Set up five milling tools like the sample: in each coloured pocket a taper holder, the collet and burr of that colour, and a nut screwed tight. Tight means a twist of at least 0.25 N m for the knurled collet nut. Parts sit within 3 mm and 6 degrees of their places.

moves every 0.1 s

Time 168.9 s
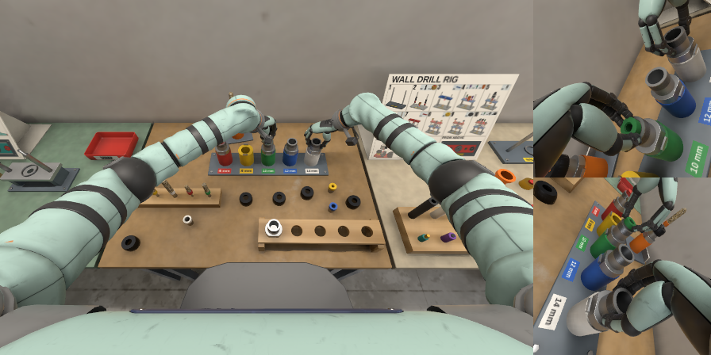C558 R543642371500600501408500539029t514518604i520560606m505559605e589584296 L501636371503600501449502414020t514477604i520445605m505445606e434588300 E500556

Rt500498500i499502500m500501500 L499498499t500502500i500498500m500498500
R500496499t500498500i499502500m500502500 L499496499t500502500i500498500m500498500
R500489498500499500500t500496500i499504500m500504500 L500490498t500504500i500495500m500495500
R500482494t500491500i500509500m500510500 L500485496t500508500i500492500m500491500
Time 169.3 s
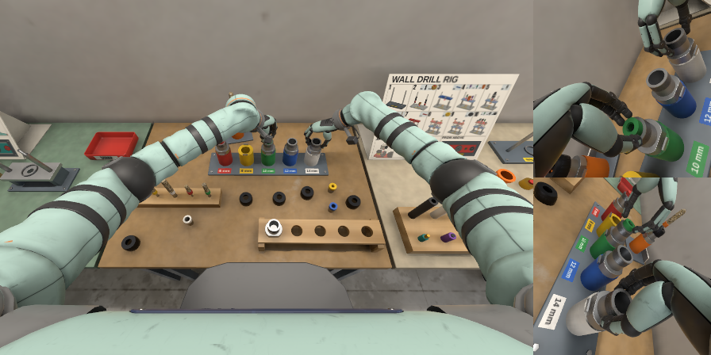C558 R543640371500600501408500539035t514516604i519563606m505562606e590584296 L501634371503600501449502414025t514480604i520442606m505442606e434588300 E500556

R503480484500501500500t499492500 L500485487500503500500
R506481472500504500500t499500500i501500500m500500499 L500488475500508500500t499501500i500499500m500499500
R510489456500508500500m500496500 L501492460500514500500t499504500i500496500m500496500
R512499443499510501500 L502496448500519501500t499506500i500494500m500494500
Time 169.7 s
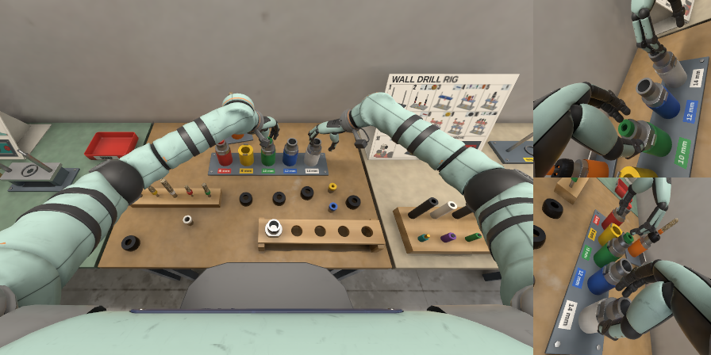C558 R546634359501600502411500545043t513511605i520567606m505567605e604582287 L502629360503600501439503420036t513485604i520436606m505437606e427589297 E500556

R513512436499510501500 L503498441499522501500t500506500
R514523435499510500500 L503500438499523501500
R513533439498510501500 L503500438499524501500
R511538447499509501500 L502500438499524501500
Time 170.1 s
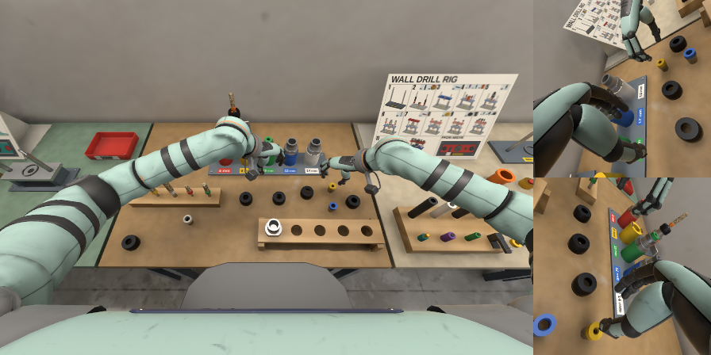C558 R552643332500600501419500559040t513513605i520565606m505565606e619585267 L503629335501600501416502445048t513491604i520430606m505430606e416592292 E500556

R507531462499507500500 L502500438499523501500
R503519476499504500500 L502500439499523501500
R501508488 L502506443499522501500
L502512450499519501500
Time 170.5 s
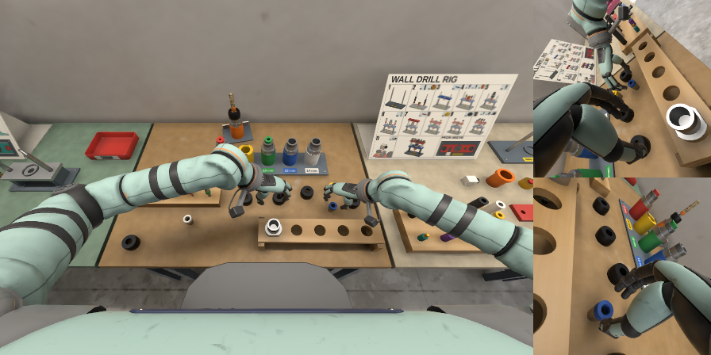C558 R555653321500600500423500564039t513513605i520565606m505565606e621589256 L505630309500600502403501477048t513491604i520430606m505430606e411594288 E500556

R500499499 L501514464498514500500
L501513478499509500500
L500508489
L499502496499501500500
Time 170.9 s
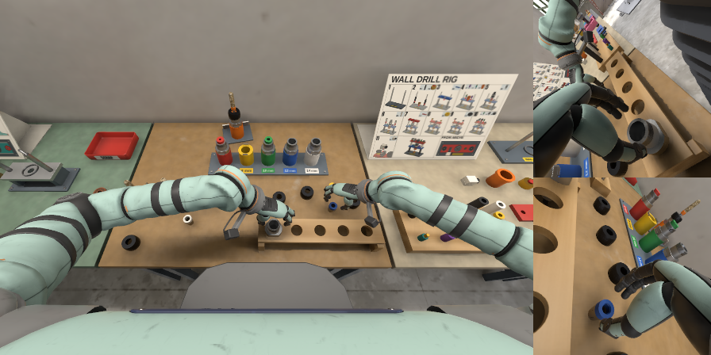C558 R555653321500600500423500564039t513513605i520565606m505565606e621589256 L505636298500600501400500491048t513491604i520430606m505430606e411597285 E500556

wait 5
L500499499
hold
hold
hold
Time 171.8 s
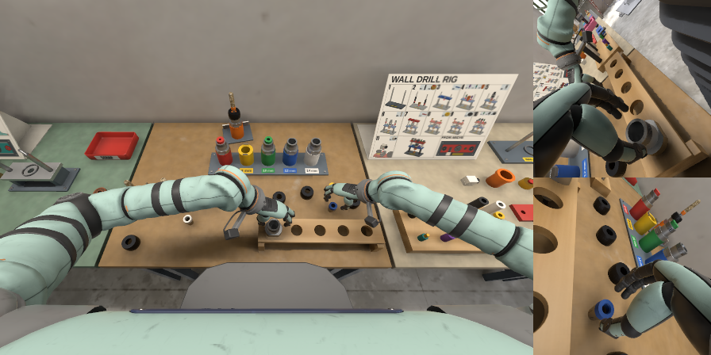C558 R555653321500600500423500564039t513513605i520565606m505565606e621589256 L506636298500600500400500491048t513491604i520430606m505430606e411597285 E500556

hold
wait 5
R499505499 L499508500
R499512500t500502500i500498500m500498500 L499518500t500498500i500502500m500502500
R499511500t500503499i500497499m500498499 L499518499t500494500i499502500m500503499
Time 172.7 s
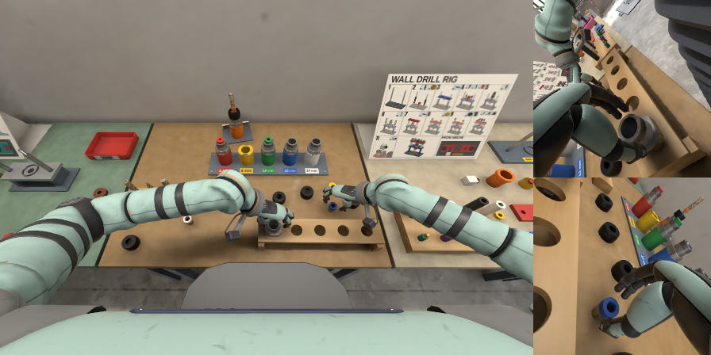C558 R555656321500600500423500564039t513513605i520565606m505565606e620590256 L505640298500600500400500491048t513491604i520430606m505430606e411599284 E500556

R499508499t500508499i500495499m500496499 L499513498t500497500i500502500
R499504499t500503500i500495500m500495500 L499506498t500495500i500505500m500505500
Rt500503500i500496500 L499501498t500496500m500505500
Rt500502500i500496500m500496500 L499499499i500505500
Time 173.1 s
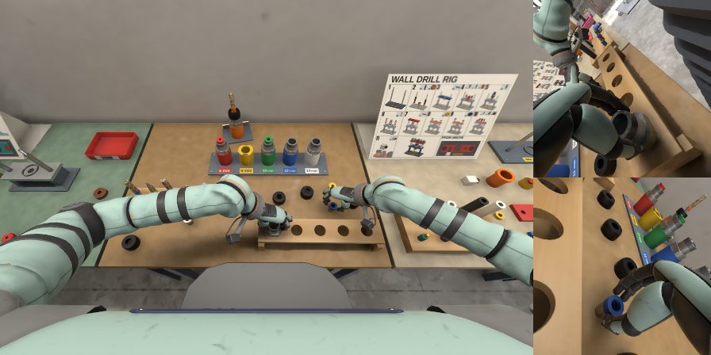C558 R555659321500600500423500564028t513518604i520559605m505559605e620591256 L505644298500600500400500491036t513485605i520435606m505436605e411600282 E500556

Rt500503500i500495500m500495500 Lt500496500i500506500m500505500
Rt500503500m500495500 Lt500496500i500506500m500505500
Rt500503500i500496500m500495500 Lt500496500i500506500m500505500
Rt500503500i500495500m500495500 Lt500499500i500502500m500501500
Rt500502500i500499500m500499500 Lt501487497i499507498m500506498
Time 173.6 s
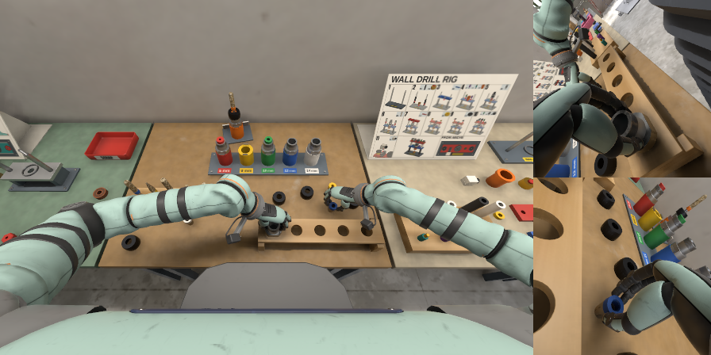C558 R555659321500600500423500564021t513521604i520554606m505554606e619591256 L505644298500600500400500491030t513483605i521440606m505440606e411600282 E500556

Rt500508498i499497499m500497498 Lt502475492i498513496m500511496
Rt501515496i499494498m500495497 Lt503468488i498516495m500515494
Rt501516496m500493497 Lt502470488
R499497499t501516496i499492498m500492497 L499497499t502469488i498518495m499516494
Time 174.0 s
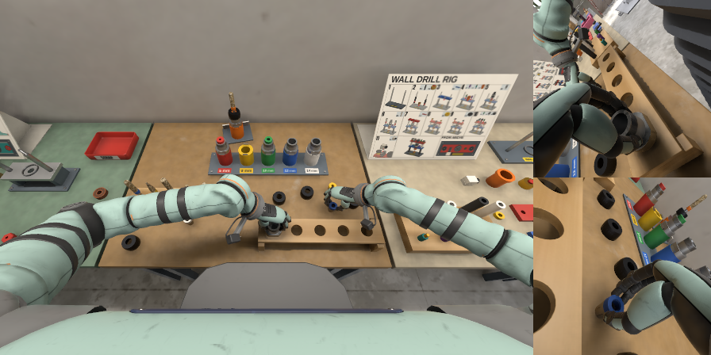C558 R555659321500600500423500564018t513523604i520554605m505554605e620591256 L505644298500600500400500491027t514480604i521441605m506440605e411600282 E500556

R498491501 L500491499
R496483504500501500500i499491497 L500482500
R490468513500502500500 L499467500e499488511
R484455523500502500500 L498454502
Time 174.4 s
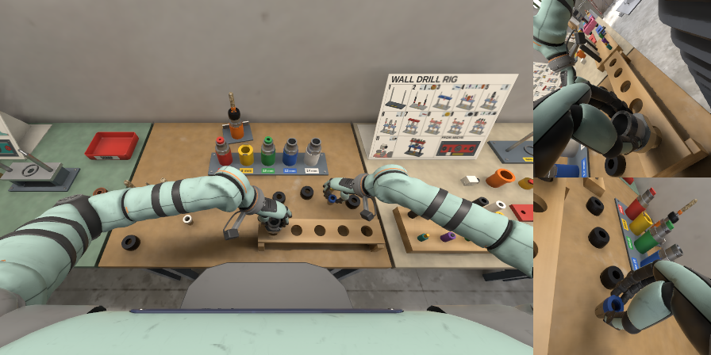C558 R552649325500600500424500565018t513523604i521553605m505553605e620589259 L505635298500600500400500491026t512480604i521442606m505441605e410598285 E500556

R477449535500503500500 L496456510
R471450544500504500500 L492466521
R468459547500505500500 L487479535
R467471548501505500500 L484490546
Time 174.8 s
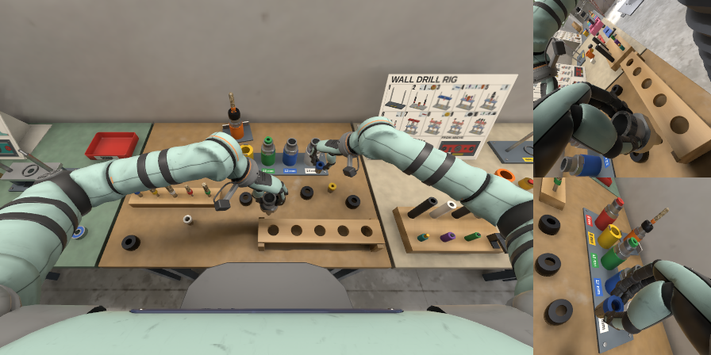C558 R539630345500600499429500570018t513523604i521553605m505553605e612585277 L501623310500600500400500491026t512480604i521443606m505441605e408587292 E500556

R467483548501505500500 L483495552t505469487e498490506
R468493547501505500500 L482496554e502492506
R471497542501505500500 L481497554e505490509
R476498536501504500500 L482497554
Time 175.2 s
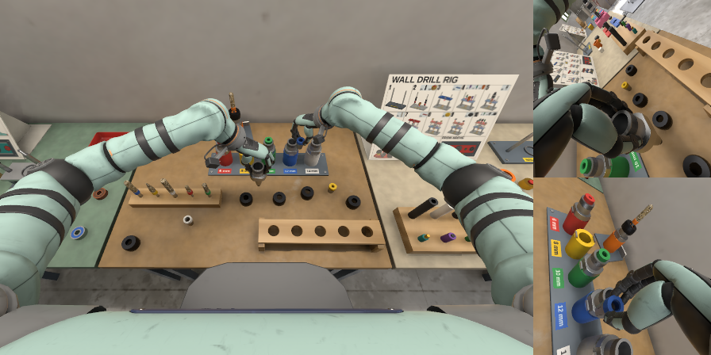C558 R526628365500600499434501575018t513523604i521553605m505553605e594584293 L493623335500600499400500491026t514480604i522442606m505441605e409582295 E500556

R483499525 L482496555
R490499514502502500500 L482496555
R496499505t503516495i498493498 L483496553
L484497550
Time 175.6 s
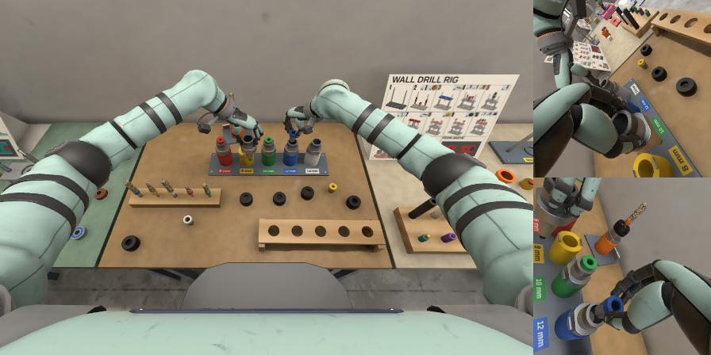C558 R522628371500600500436500577018t513523604i521553605m505553605e586583298 L485623359501600499400500491026t514480604i521442606m505441605e417578301 E500556

L487502540
L491510528502499501500
L495519515
L498525505
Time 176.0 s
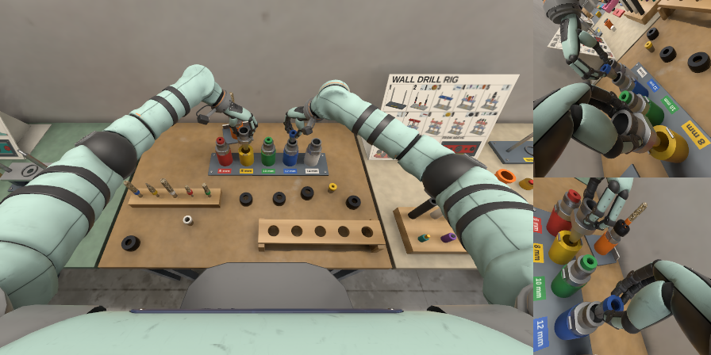C558 R522628371500600500436500577018t514523604i520553605m505553605e586583298 L482629370501600500400501491026t514480604i521442606m505441605e429576305 E500556

L499521500
L499513498
Rt500515495 L500504497
L500499497
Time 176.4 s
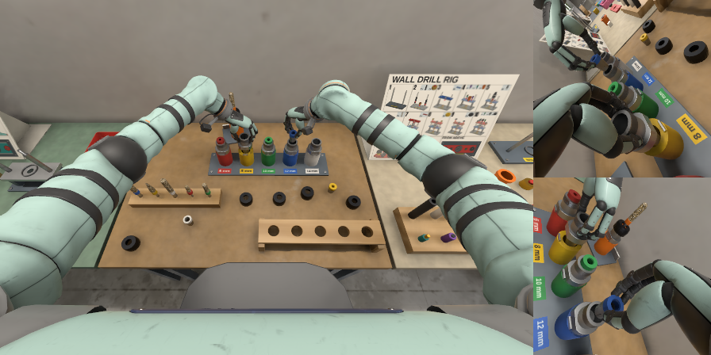C558 R522628371500600500436500577018t514523604i520553605m505553605e586583298 L481637371500600500400500491026t514480604i522442606m505441605e433579304 E500556

hold
R500498499
L500496498
Lt502469488i496518494
hold
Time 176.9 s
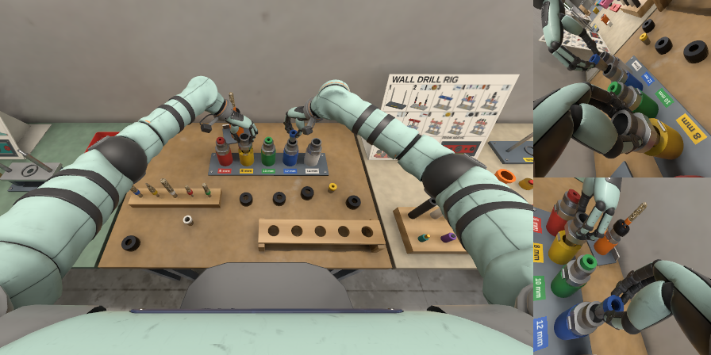C558 R522628371500600500436500577018t514523604i520553605m505553605e586583298 L481637371500600500400500491026t514480604i521442606m505441605e433579304 E500556

L501495497
hold
hold
hold
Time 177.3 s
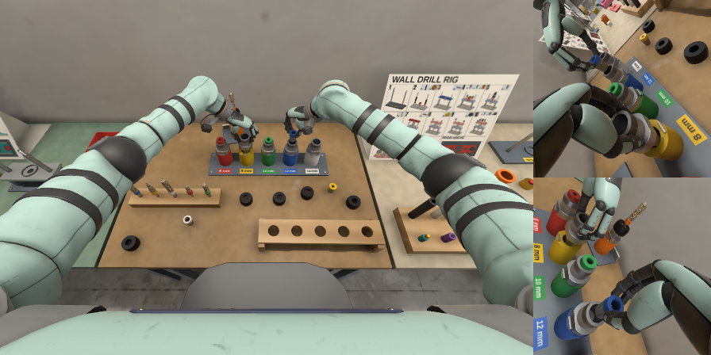C558 R522628371500600500436500577018t514523604i520553605m505553605e586583298 L482636371500600500400500491026t513480604i520442606m504441605e433579304 E500556

R501499498499500501500 L499497498499500499500
R501501498499500502500 L498499497499501498500
R500506498 L499504497
R500510498 L500509497
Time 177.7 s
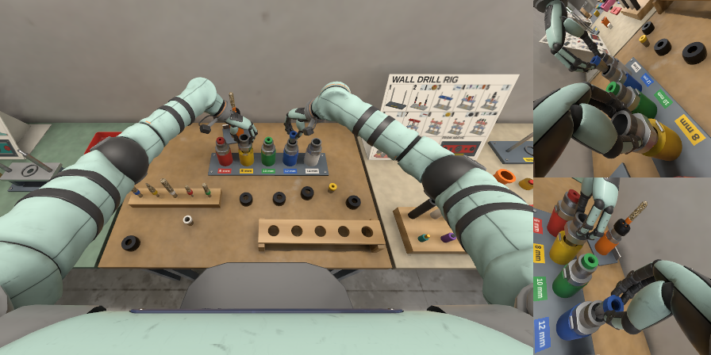C558 R522630371498600499436500577018t514523604i520553605m505553605e586584297 L481638371502600499400502491026t513480604i520442606m504441605e434579304 E500556

R500511498 L500509497
R500509498 L499505498
R500507498 L500501498
R500506499
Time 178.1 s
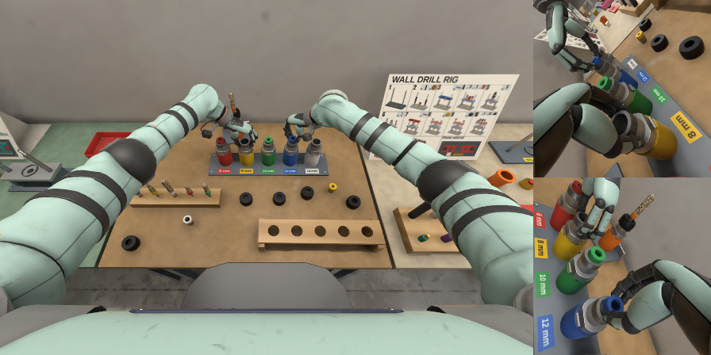C558 R522634371498600499436500577018t514523604i520553605m505553605e585586297 L481642371502600499400502492026t513480604i520442606m504441605e437580304 E500556

R500503499
hold
hold
L500496498
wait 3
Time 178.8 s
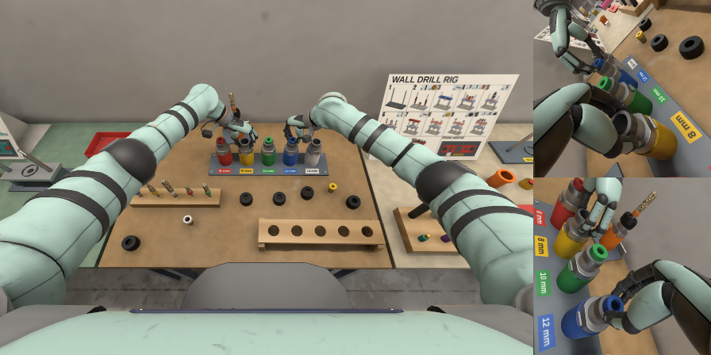C558 R523636371498600499436500577018t514523604i520553605m505553605e584586297 L481642371501600499400501492026t513480604i520442606m504441605e437580304 E500556

Rt499515496m500493498 L500496497
hold
hold
hold
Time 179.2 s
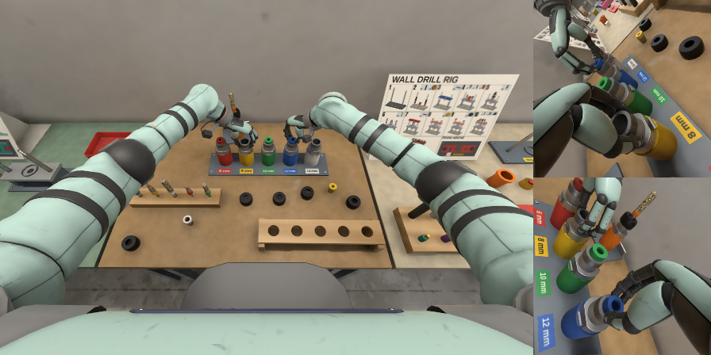C558 R523636371498600499436500577018t512523604i520553605m506554605e584586297 L481642370501600499400501491026t513480604i520442606m504441605e436580304 E500556

Rt501515496 Lt501470489i498517494
R500498498500501500500t501507498i499496499m500496499 L500498499500499500500t500485497i499508498m501507498
R500498498500502500500t500499500i500501500m500499500 L500499499t501500500i500499500m500500501
R500498499m500501500 L499498498500499500500t501500500m500499500
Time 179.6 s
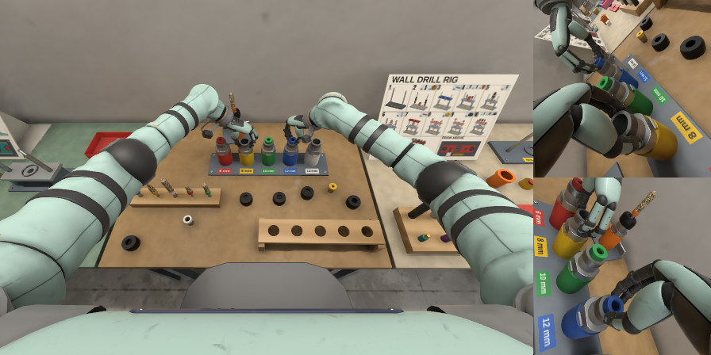C558 R523636371498600499437499578020t512522604i520554605m506554606e584586297 L481642371501600499400501491028t513482605i520442606m505441606e437580305 E500556

Rt500499500i500502500m500502500 Lt501501500i500498500m499498500
R500498499t500498500i500502500m500502500 Lt500501499i500498500m500498499
R500496499t500497500i500503500m500504500 L499496498t500503500i500497500m500497500
R499491498500499500500t500491500i500510500m500510499 L500491498500501500500t500508499i499492499m500492499
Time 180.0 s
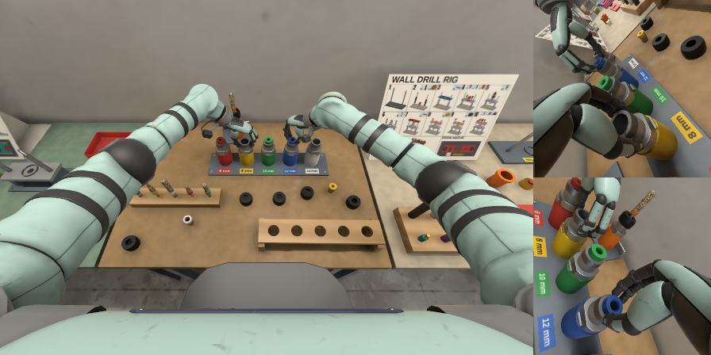C558 R523635371498600499437500578025t512520604i520557606m506557606e584586297 L481642371501600499401501490033t513484604i520439606m504438605e437580304 E500556

R498484497500498500500t500493500i500509500m500509499 L498484497t500509500i500491500m501491500
R492472494t501496500 L492470494500497500500t500506500m501494500
R483463489500501500500t501503500i500498500m500499500 L484457489500493500500i500497500m501498500
R469468481500502500500t501509499i499494499m500495499 L472449482500488500500
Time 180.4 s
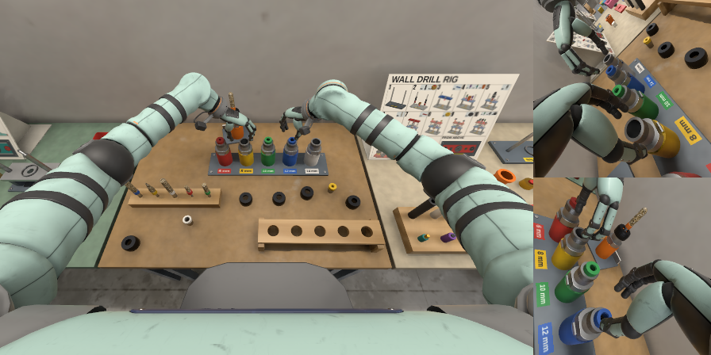C558 R518625369498600499436499577038t513514604i520565606m506565605e585582298 L478630369501600500401501486049t513492604i520430606m505430605e423579302 E500556

R459478475500503499500t500503500i500497500m500498500 L462446475500482500500
R453487472500503499500t500502500i500498500 L454448471499478500500
R450495470500503500500t500506499i500496500m500497500 L451453469499477499500
R450498470500504500500t500501500i500499500m500499500 L451465469499476499500
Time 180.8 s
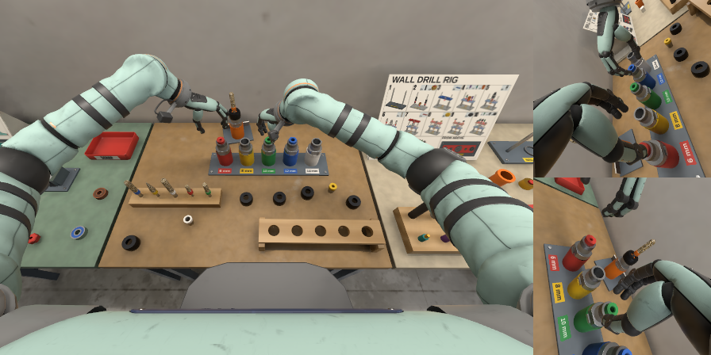C558 R502619359499600500440500580030t513518604i520561605m506563605e577583301 L462610359500600501409501460049t513492604i520430605m505430605e394571290 E500556

R451499470500504500500t500499500i500501500m500499500 L451478469499476500500
R451499469500503500500 L451489469499476500500
R450498469500503500500 L452496469499476500500
R451498469500504500500 L456498472499478500500
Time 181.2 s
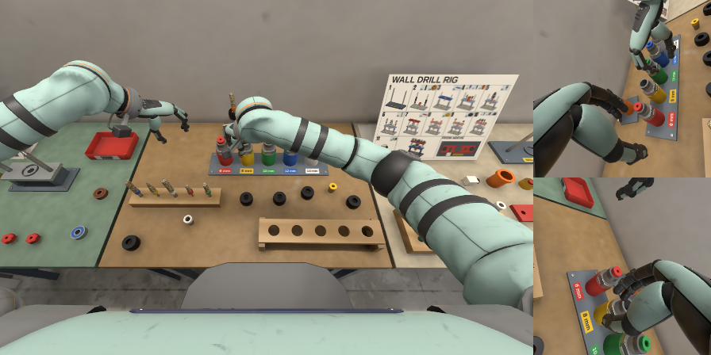C558 R476619344500600499445500583029t513519604i520561605m506561605e560585302 L438602344500600501433501426049t513492604i520430605m505430605e375561270 E500556

R452499470500504500500 L463498477499482500500
R457498473501503500500 L475498483499488501500
R464498477501502500500 L486499490499492501500
R475499484e476491498 L495499495
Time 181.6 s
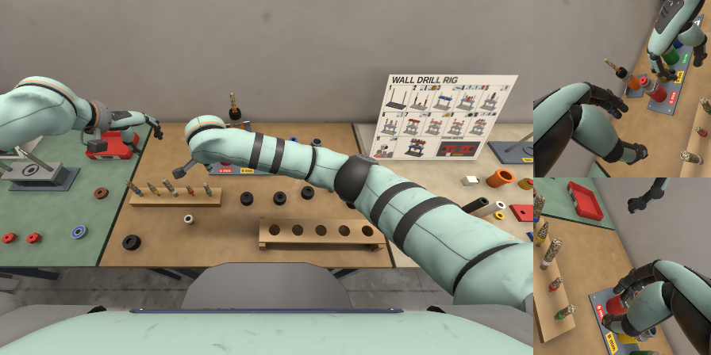C558 R457619333500600500449500586030t513519604i520561605m506561605e543586300 L426603337500600501450500414049t513492604i520430605m505430605e370553259 E500556

R486498490500501500500e487486504
R495498495e494491503
Re498498501
L501498499
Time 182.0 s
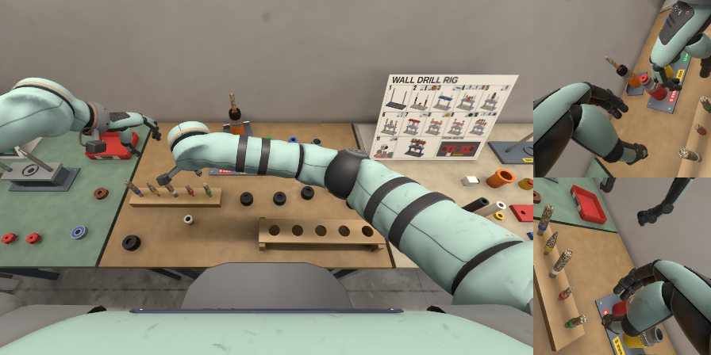C558 R453619330501600500450500587030t513519604i520561605m506561605e539582301 L425602336500600500450500413049t513492604i520430605m505430605e370552258 E500556

hold
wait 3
R502498499
hold
L502498499
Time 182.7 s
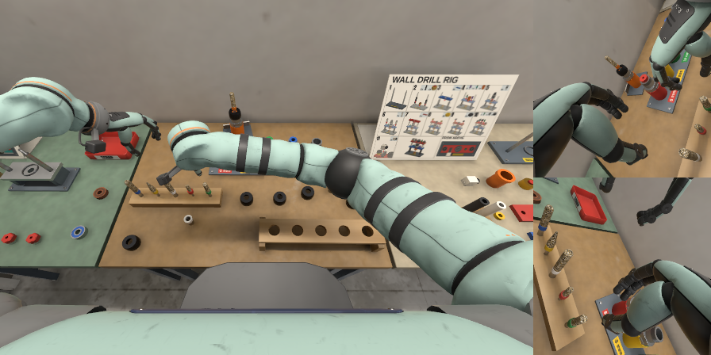C558 R453619330501600500450500587030t513519604i520561605m506561605e539582301 L425602336500600500450500413049t513492604i520430605m505430605e370552258 E500556

hold
hold
R501501499e499506498 L501501499
R501508499e497521493 L501508499e500504502
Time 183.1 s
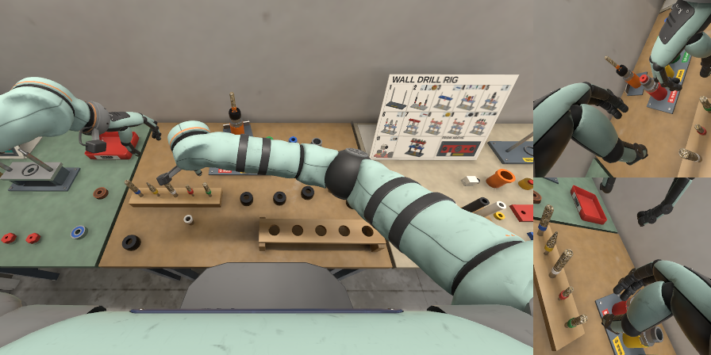C558 R453619330501600500450500586030t513519604i520561605m506561605e539583300 L425603336500600500450500413049t513492604i520430605m505430605e370552258 E500556

R501516499e495536489 L501516499e500510502
R501522499e494542488 L501522500e499517502
R501525499e493544486 L501525500e499520503
R501522500e492541487 L501521499e499519502
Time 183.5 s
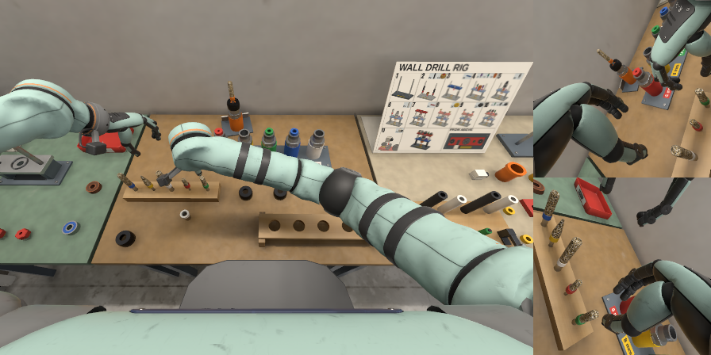C560 R453620328501600499450501587030t513519604i520561605m506561605e537592292 L425604334500600500450500413049t513492604i520430605m505430605e369550256 E500556

R501519499e491539486 L501519498e499517502
R501516498e489538484 L501515498e499515502
R501509498e486534482 L501507499e499510501
R501501499e487520484
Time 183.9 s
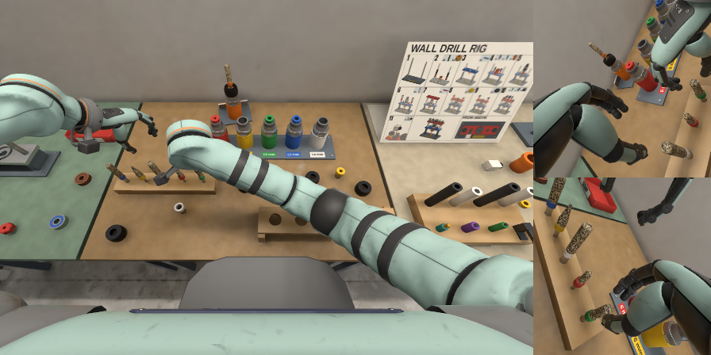C561 R453618324500600499450501586030t513519604i520561605m506561605e532598281 L425601330500600500450500413049t513492604i520430605m505430605e369546253 E500556

Re493505491
R501498498
hold
hold
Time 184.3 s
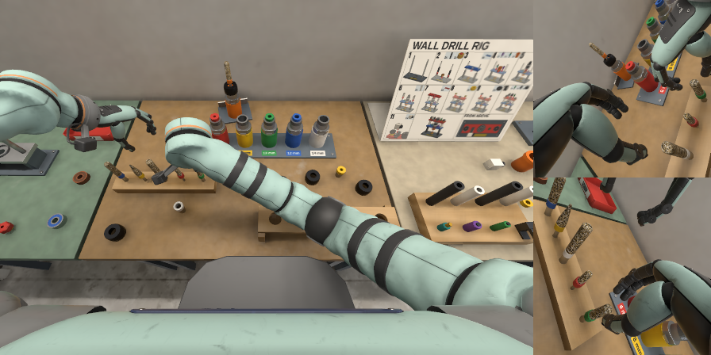C561 R453617324500600500450500587030t513519604i520561605m506561605e530600279 L425601330500600500450500413049t513492604i520430605m505430605e369546253 E500556

R501510499e507499506 L501499499
R501519499e512498510
R502520500500500501500e513497511
R502519499e511496511
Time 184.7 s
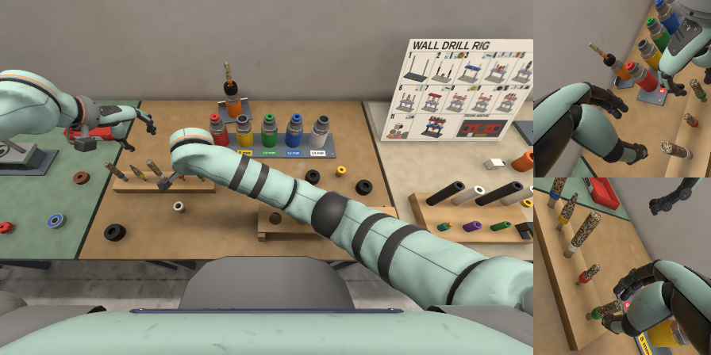C561 R453624324500600500450500587030t513519604i520561605m506561605e534599282 L425601330500600500450500413049t513492604i520430605m505430605e369546253 E500556

R502517499e509494511
R501514499t500501501i500498500m500498501e507493510
R501511499t500502500m500499500e505494508
R501509499t500507499i499496499m499497499e503496505
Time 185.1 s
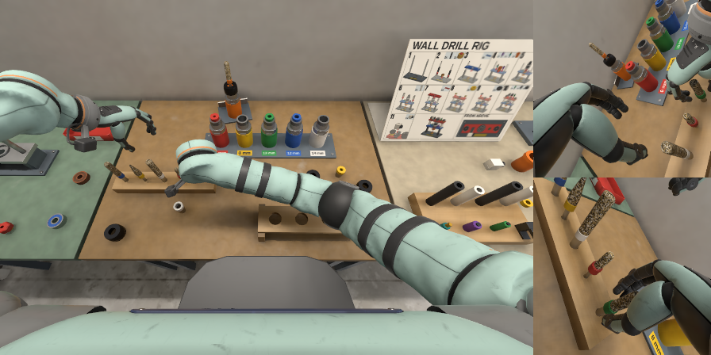C561 R453631324500600500450500587029t513519604i520560605m506560605e538597286 L425601330500600500450500413049t513492604i520430605m505430605e369546253 E500556

R502504500t500504500i500495500m500496500e502498503
R501500499t500503500m500496500
Rt500502501i500496501m500496501
R501499499t500503500i500495500m500495500
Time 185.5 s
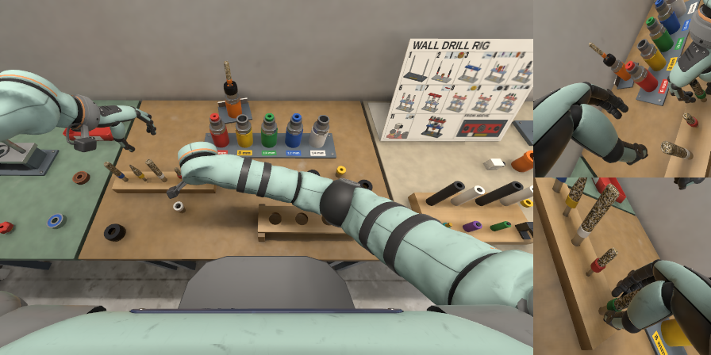C561 R453633324500600500450500587019t513524604i520555606m505556605e538596287 L425601330500600500450500413049t513492604i520430605m505430605e369546253 E500556

Rt500503500i500494500m500495500
Rt500504500i500494500m500495500
Rt500502500i500494500m500495500
Rt500499500i500500499m500495500
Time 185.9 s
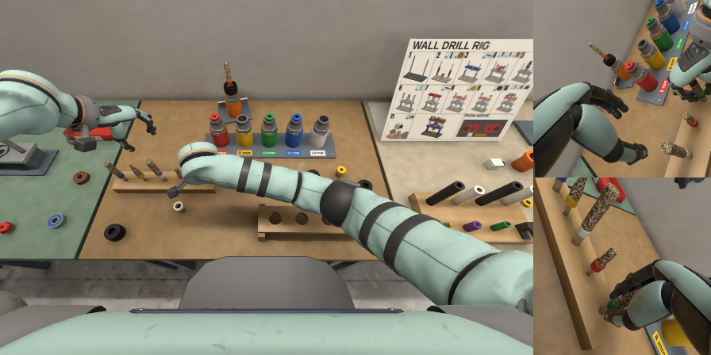C561 R453633324500600500450500587012t513525605i520550606m505550606e538596287 L425601330500600500450500413049t513492604i520430605m505430605e369546253 E500556

Rt500505499i499496499m500499499
Rt501512497i499494498m500497498
Rt501517494i499492497m499496497
R501497499t501513496i499493498
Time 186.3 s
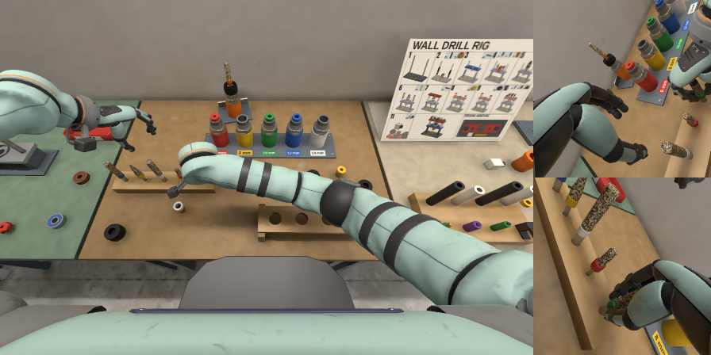C561 R453633324500600500450500587010t513526605i520549606m506549605e538596287 L425601330500600500450500413049t513492604i520430605m505430605e369546253 E500556

R501491499t501513496i498492497m500495498e501493507
R501482499m500494498e503485514
R504467502e505477521
R510455506t502514496i498491497m500493497e507476521 L503498499t500502500i500497500m500497500
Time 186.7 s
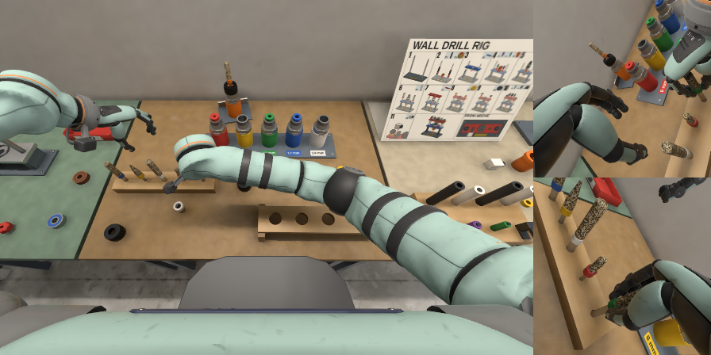C561 R454628324500600500450500587009t512527604i521548606m505550605e540591292 L425601330500600500450500413049t513492604i520430605m505430605e369546253 E500556

R519448514t502516495m500492497e511479518 L509498498500498498500t500503500i500496500m500496500
R528447522t502517494m500492496e517480517 L517499497499496496500
R538456530i497490496e529474521 L531505495497493493500
R544468535e537474520 L545512494496491490500
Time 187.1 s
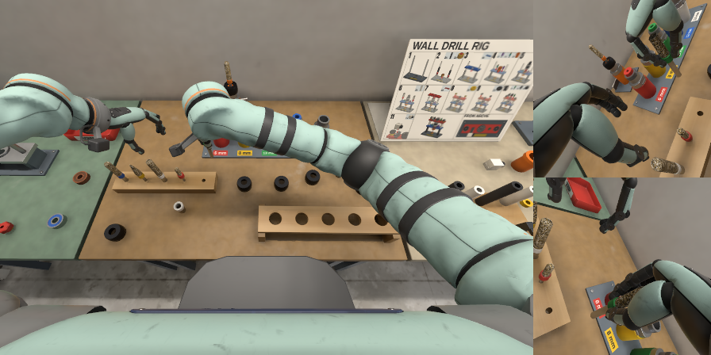C561 R466605334500600500450500586009t513527604i521548606m506549605e549581301 L433602329506600498456501410055t513494604i520427605m505427605e370550256 E500556

R547481538e536484512 L555524493496489487500
R547491538e534493505 L559535492496487486500
R546497537 L561543491496486485500
R545498536 L561547490496487485500
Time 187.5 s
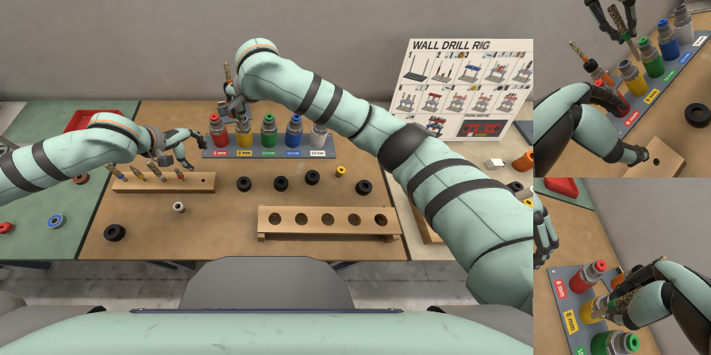C561 R485600351500600500450500586009t512527604i520548606m506549605e564576304 L459617326528596494474502404056t513495604i520426605m505426605e378574265 E500556

R542498532 L556545491497488486500
R536498528 L550541491497489488500
R526498519 L536531493498492492500
R515498511 L521519495499495495500
